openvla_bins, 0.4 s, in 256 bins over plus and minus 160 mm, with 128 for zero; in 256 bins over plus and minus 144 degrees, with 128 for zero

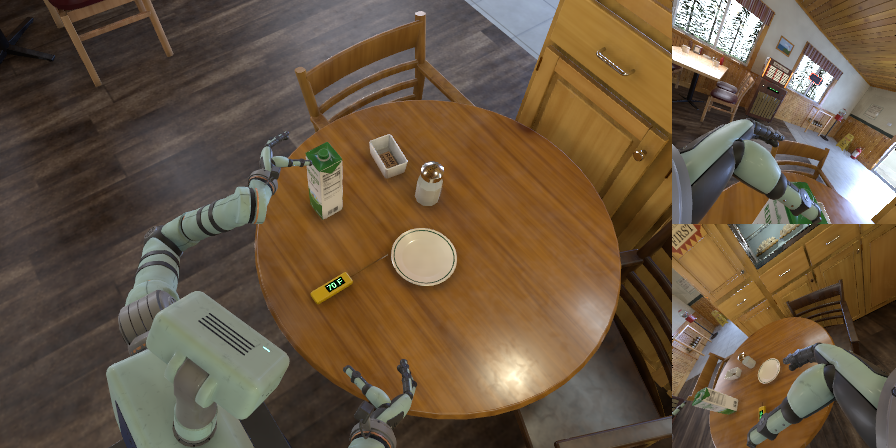R 66 233 916, -33 -57 75, 90 5 43, 81, tips 13 -10 103, 20 89 104, 5 89 105. L -92 -173 1317, 80 -33 50, 56 70 -44, 81, tips 13 10 103, 18 -89 104, 3 -90 105. Camera 1320, -1 -52 -85

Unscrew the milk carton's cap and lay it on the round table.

129 126 132 126 129 128 255 128 128 128 128 128 128 128 128 128 130 130 133 128 128 128 255 128 128 128 128 128 128 128 128 128
